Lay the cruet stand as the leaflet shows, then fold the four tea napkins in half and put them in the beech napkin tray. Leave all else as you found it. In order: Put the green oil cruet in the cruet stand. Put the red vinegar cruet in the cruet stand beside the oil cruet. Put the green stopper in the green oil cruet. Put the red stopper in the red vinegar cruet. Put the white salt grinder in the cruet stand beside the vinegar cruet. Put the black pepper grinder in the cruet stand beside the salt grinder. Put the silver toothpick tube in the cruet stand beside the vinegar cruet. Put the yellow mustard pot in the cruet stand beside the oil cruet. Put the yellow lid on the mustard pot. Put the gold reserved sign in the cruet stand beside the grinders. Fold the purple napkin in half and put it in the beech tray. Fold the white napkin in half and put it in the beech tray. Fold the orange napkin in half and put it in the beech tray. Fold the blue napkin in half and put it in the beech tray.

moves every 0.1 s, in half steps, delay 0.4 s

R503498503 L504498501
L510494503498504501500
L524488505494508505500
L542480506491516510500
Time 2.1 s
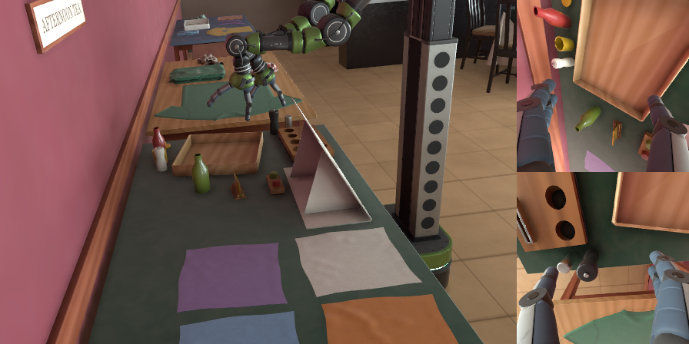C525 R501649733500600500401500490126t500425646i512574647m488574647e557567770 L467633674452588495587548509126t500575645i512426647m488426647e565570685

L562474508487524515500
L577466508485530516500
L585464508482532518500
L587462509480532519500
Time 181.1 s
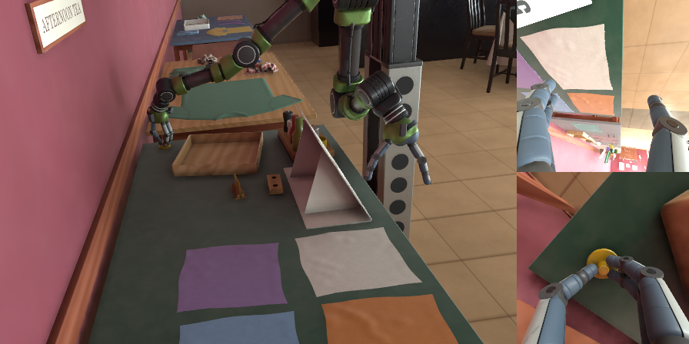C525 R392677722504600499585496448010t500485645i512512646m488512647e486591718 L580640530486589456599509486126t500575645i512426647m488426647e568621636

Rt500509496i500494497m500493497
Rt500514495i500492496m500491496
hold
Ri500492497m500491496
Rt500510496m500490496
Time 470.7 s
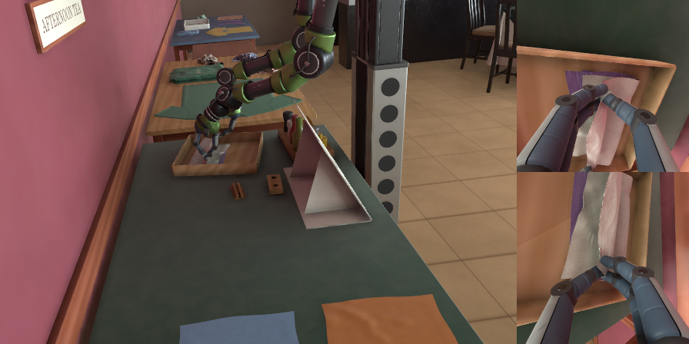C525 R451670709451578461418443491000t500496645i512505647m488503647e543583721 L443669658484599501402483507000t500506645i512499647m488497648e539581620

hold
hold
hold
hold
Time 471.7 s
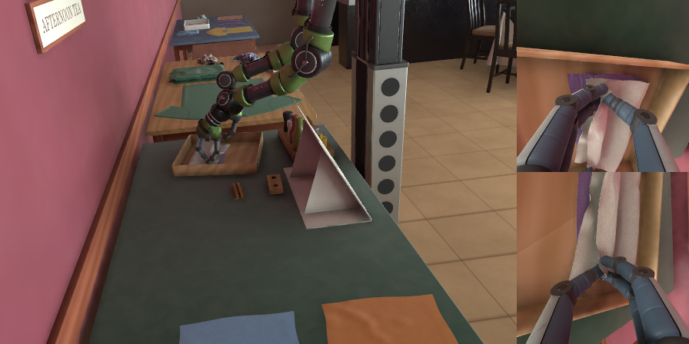C525 R452673709453580463416447493000t500496645i512505647m488503647e542583721 L444673659485599502401485508000t500506645i512499647m488497648e538580621

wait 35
Li500516492
Rt500513492i500490494m500490494 Lt500486492i500510494m500511493
Rt500498498i500502498m500504498 Lt500501497i500496498m500497497
Rt500485500i500513499m500514499 Lt500513500i500484500m500484500
Rt500482501i500515500m500516500 Lt500516501i500482501m500483500
Rt500483502i500514501m500516501 Lt500515502i500484501m500485501
Rt500493501i500506501m500508501 Lt500506501i500492500m500493500
Rm500502500 Li500498500m500498500
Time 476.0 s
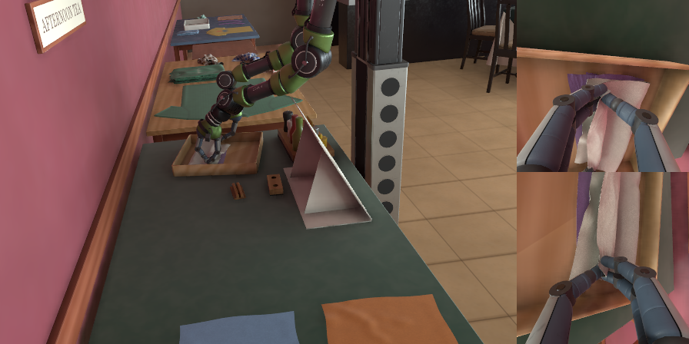C525 R452673709453580463416447493000t500495644i512507646m488505646e542583721 L444673659485599502401485508000t500507644i512496646m488496646e538580621

Rt500501500
R504500499m500499500 L504500499
R506500500 L507500498501500498500
R511502499501500498500 L513502498499500498500
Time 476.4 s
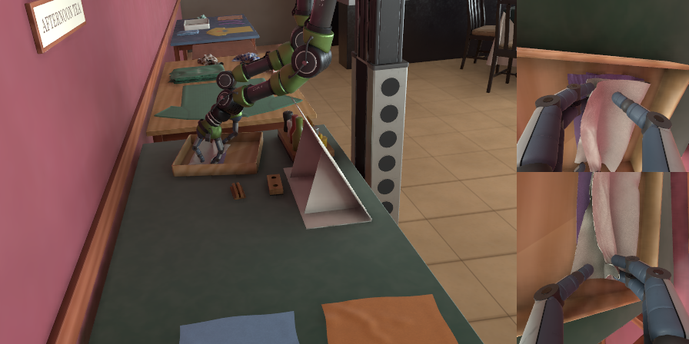C525 R452673709453580463416447493026t500478646i512520646m488521646e542583721 L444673659485599502401485508025t500522646i512480646m488480647e538580621

R515502498 L515502498499500496500
R521500498501500496500 L521502498500500494500
R525498499502500494500 L524500497500500494500
R528496498502500492500 L526498495500500494500
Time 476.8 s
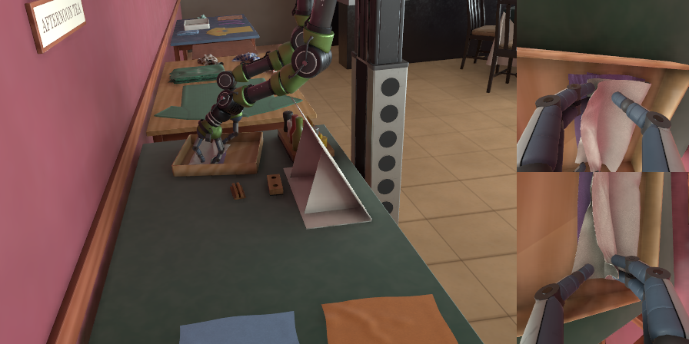C525 R453673709453580463416447493024t500479646i512520647m488520646e542583721 L445674658486599502401486508024t500521646i512480647m488480647e538580621

R528496498502502492500 L528496498500500494500
R526492497504500495500 L526492497
R524488497 L524488497499498496500
R521484498504496499500 L522486496
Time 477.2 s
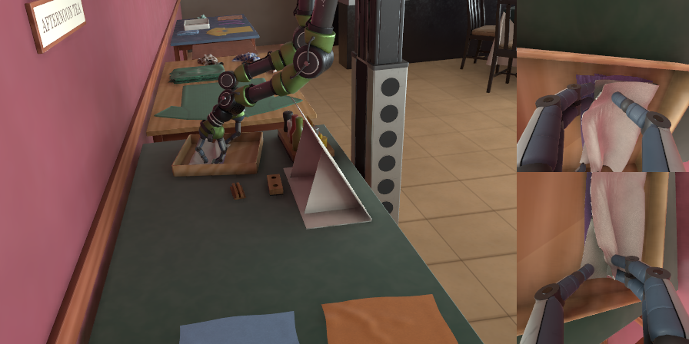C525 R456673709455582464414449492024t500479646i512520647m488520646e544583721 L448674658489599501401489508024t500521646i512480647m488480647e540581620

R518482497504496499500 L518484497
R515482498504494501500 L515486498501498498500
R511484499504496501500 L511488499
R507486498506494502500 L506488500
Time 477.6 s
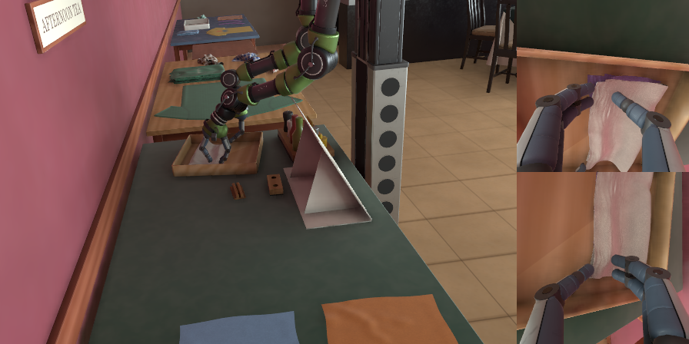C525 R460672709457583465413452492024t500479646i512520647m488520646e547583721 L452673658492600501401492508024t500521646i512480647m488480647e542581619

R504488499507490504500 L504488499500498500500
R505486497511484505500 L504486499
R505482497514478508500 L504482499500498500500
R503476497520474510500 L507478498501498498500
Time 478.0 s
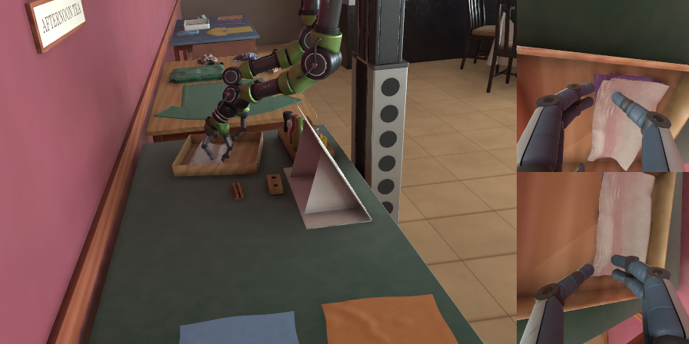C525 R462670708458584466413451488024t500479646i512520647m488520646e550583720 L454671657493600501401493507024t500521646i512480647m488480647e545582617

R503472497522470511500 L507474498
R504472495524468511500 L507472496501498498500
R506472493526466512500t500497500i500502500m500503500 L506474495500498500500t500502500i500498500m500498500
R504474493525466514500t500489500i500511500m500511500 L506476493500496500500t500510500i500489500m500490500
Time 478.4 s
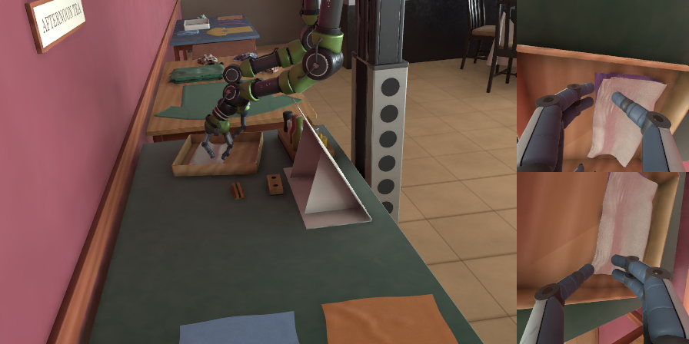C525 R462667708458585468417450475024t500479646i512520647m488520646e553583721 L454668657493600501400493506024t500521646i512480647m488480647e546582617

R504476493525464514500t500483500i500518500m500518500 L506476493t500517500i500482500m500482500
R504478493524464511500i500515500 L508478494501496498500
R504478493524464511500 L508478494
R502480494524464509500 L508480494501496498500
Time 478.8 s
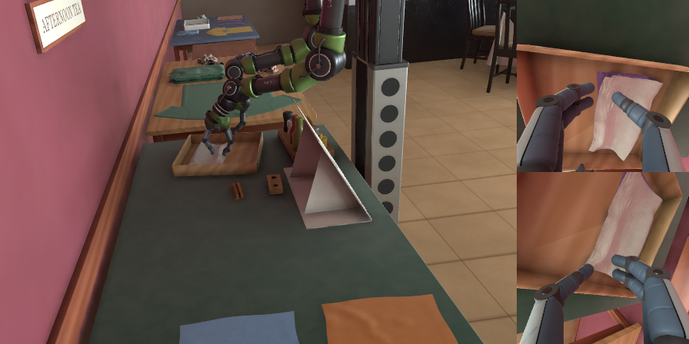C525 R463663708458586472427450454031t500475646i512523647m488523646e556582721 L455664657493600501400493505030t500524646i512477647m488477647e548582616

R502482494522462509500 L509482492t500502500
R502484492521460506500t500499500 L509482492500494500500
R503486490521460506500 L509484490499494498500
R501486490520460504500 L512486489499494498500
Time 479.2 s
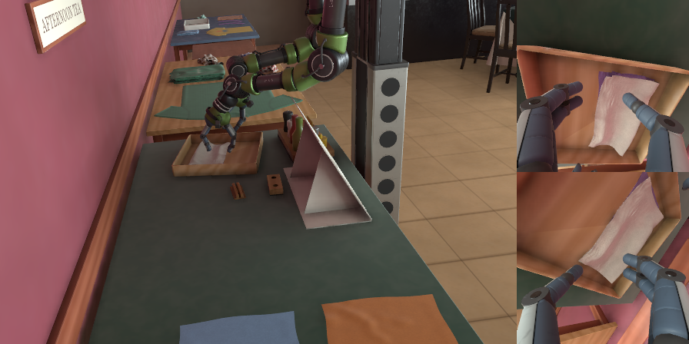C525 R463660707458587475439452437058t500462646i512537647m488537646e558582723 L456661656494600501400494503058t500538646i512463647m488463647e549582615

R501488490520458502500 L512486487499494498500
R501488488518458501500 L513488483501494498500
R502488486519456499500 L512488481501492498500
R502488486519456499500 L513488479
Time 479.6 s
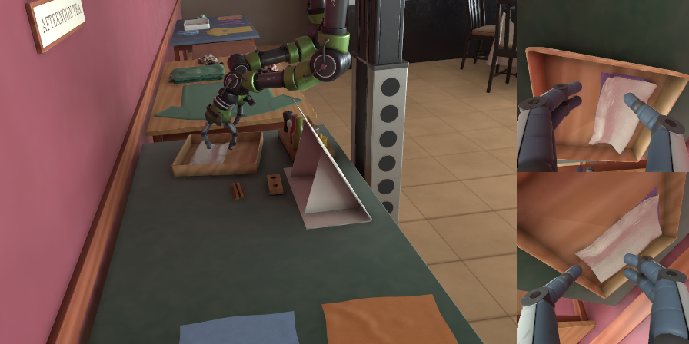C525 R463657705460589476459460418060t500461646i512538647m488538646e560582724 L457658655495600501400495500060t500539646i512462647m488462647e551583614

R502488486518454497500 L513488479499492498500
R500490485518454497500 L513490479
R501490484518454497500 L514490479499494498500
R501492484518454497500 L512490481501494498500
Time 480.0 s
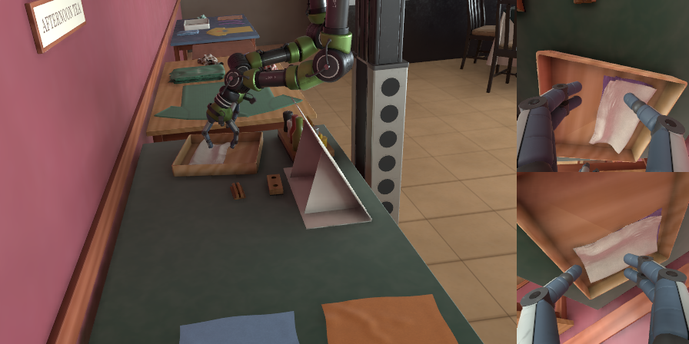C525 R463656704466591477480469407060t500461646i512538647m488538646e559582725 L459657652496600501400496496060t500539646i512462647m488462647e553583613

R503492484518454497500 L512490481501494498500
R501492482518454497500 L512492481
R502492480518454497500 L512492481499496498500
R502492480516454496500 L512492481
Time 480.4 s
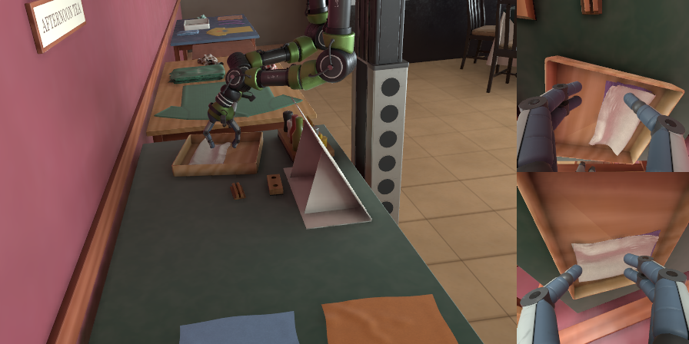C525 R463654701474594478504479402060t500461646i512538647m488538646e558582725 L461655649497600500400497493060t500539646i512462647m488462647e556583611

R502492478515454498500 L511492483500496500500
R500492477515454498500 L511492483500498500500
R501492475515454498500 L512492481500498500500
R502492473515454498500 L512492481
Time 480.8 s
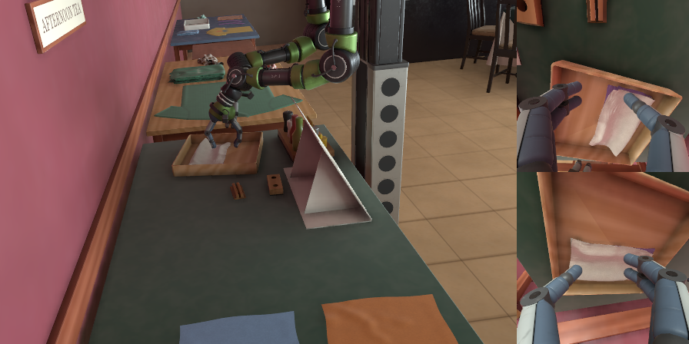C525 R463654699480596481526487404060t500461646i512538647m488538646e557582726 L462654646498600500400498491060t500539646i512462647m488462647e557583611

R502494473513454500500 L512492481
R502494473513456500500 L511494483501500498500
R504494474513456500500 L511494483
R503496476511456499500 L509494484
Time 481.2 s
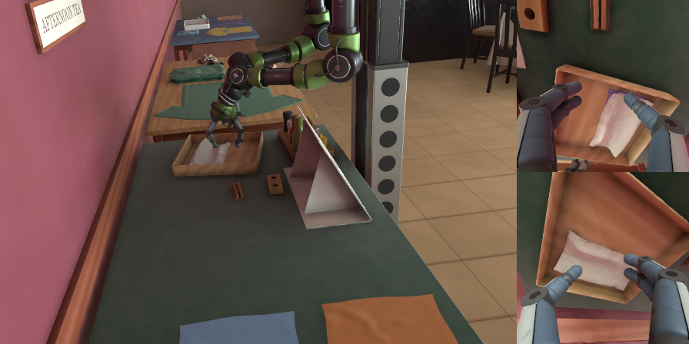C525 R463652695486598485549494413060t500461646i512538647m488538646e556582726 L464653643499600500401499489060t500539646i512462647m488462647e559583610

R503496476511456499500 L508496486
R502498478509456498500 L508496486
R502498480509456498500 L508498488
R501498482507456498500 L508498488
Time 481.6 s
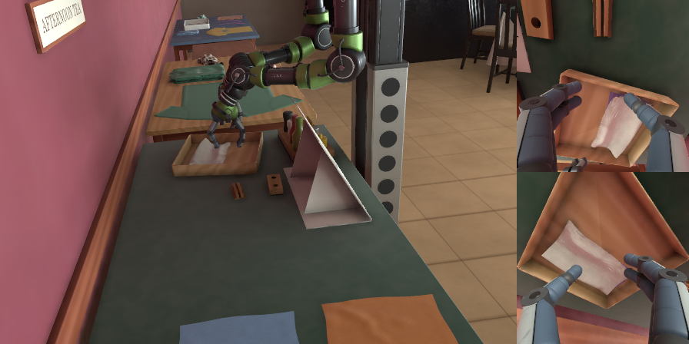C525 R464652691490599490571500430060t500461646i512538647m488538646e555582726 L466652640499600500401499489060t500539646i512462647m488462647e562583609

R501498482507456498500 L507498490
R501498482507456498500 L507498490
R501498482506456495500 L507498490501500498500
R501498482506458495500 L507498490
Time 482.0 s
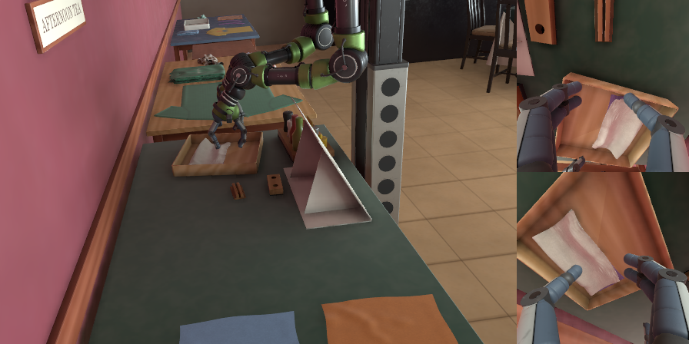C525 R464652687493600493586502449060t500461646i512538647m488538646e555582727 L467652638500600500401500489060t500539646i512462647m488462647e564583608

R501498484506458495500 L507498490
R503498484505458497500 L507498492
R503498484505458497500 L507498492
R502498486503460497500 L506498493
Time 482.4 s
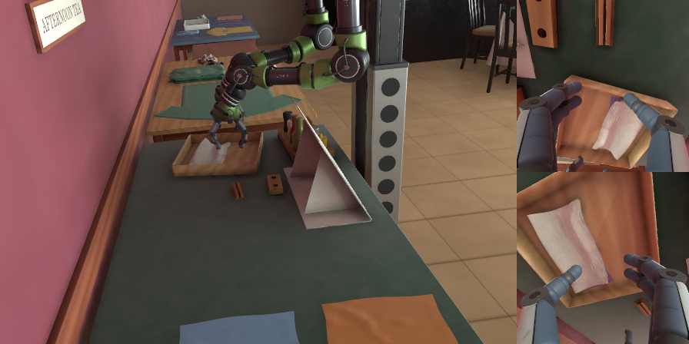C525 R464651684497600496596502471060t500461646i512538647m488538646e555582726 L467651636500600501401500489060t500539646i512462647m488462647e565582608

R502498486503462497500 L506498493
R501498490503468497500
R500498492502474499500
L502500499
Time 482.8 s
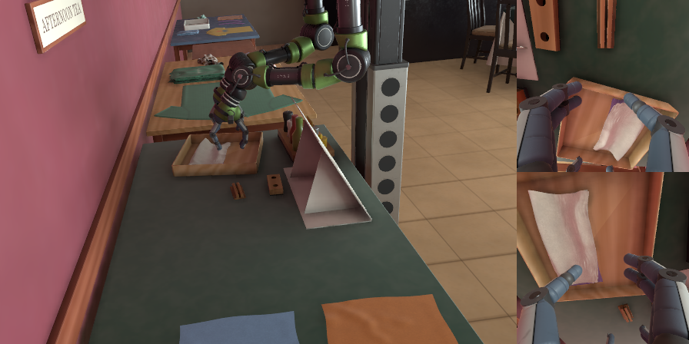C525 R464651682500600498600500494060t500461646i512538647m488538646e554582726 L468651634501600501401501489060t500539646i512462647m488462647e566582608

R501498496500492500500
hold
hold
L502498501
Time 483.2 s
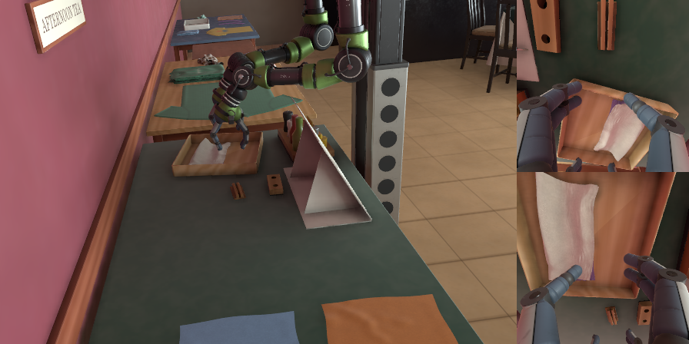C525 R464651680501600500600499510060t500461646i512538647m488538646e554582726 L468651634501600501401501489060t500539646i512462647m488462647e566582608

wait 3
R501500502
L501498502
R503500503
hold
hold
R502498501
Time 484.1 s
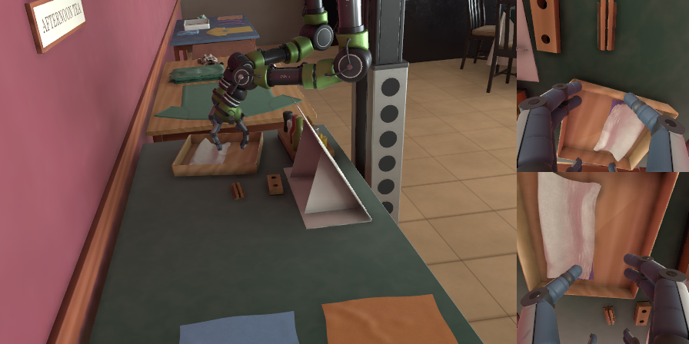C525 R463651680501600500599499511060t500461646i512538647m488538646e554582726 L468651634501600501401501489060t500539646i512462647m488462647e566582608

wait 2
B500504500
B500511500
B499520500
L504500493500500500500 B499527500
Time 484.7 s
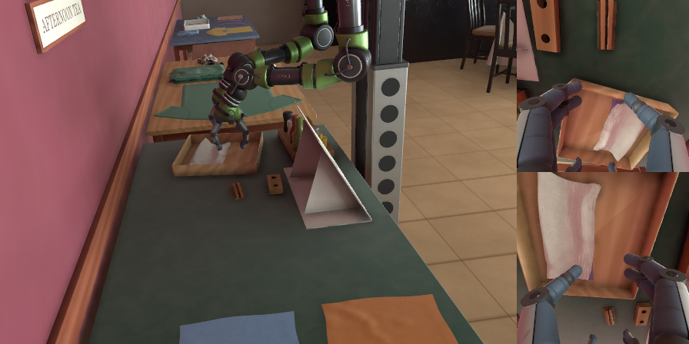C525 R464651680501600500599499511060t500461646i512538647m488538646e554582726 L468651634501600501401501489060t500539646i512462647m488462647e566582608

B498534500
B498540500
B498546500
L502498501 B498551500
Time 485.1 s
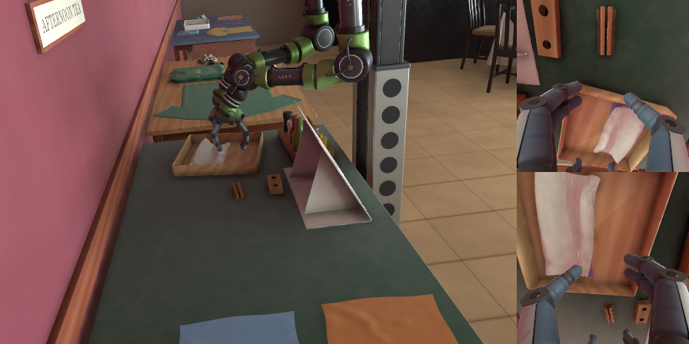C525 R464651674501600499599499511060t500461646i512538647m488538646e555582719 L469651628501600500401501489060t500539646i512462647m488462647e567582601

B498556500
B497560501
B497564501
B497567500
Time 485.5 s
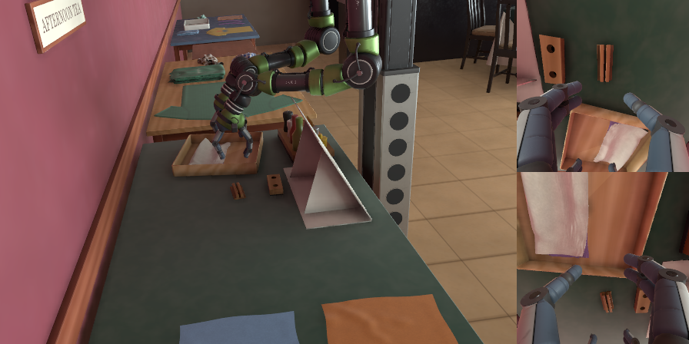C525 R467651656501600500599499511060t500461646i512538647m488538646e558582701 L472651609501600500401501489060t500539646i512462647m488462647e570582583

B498570500
B497572500
B497573500
B497573500
